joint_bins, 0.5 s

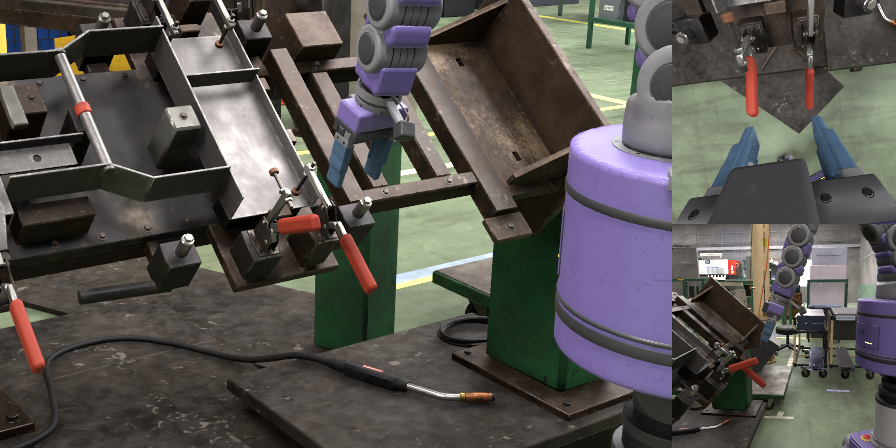R joints 3 13 -4 31 34 -2 -12, 533 -53 879, 34 -14 -93, -35 -94 2, 63. Torso joints 97. Camera -282 1381 1314, 48 -82 -30, -86 -51 2

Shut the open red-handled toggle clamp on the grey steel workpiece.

117 146 120 116 150 122 147 171 128
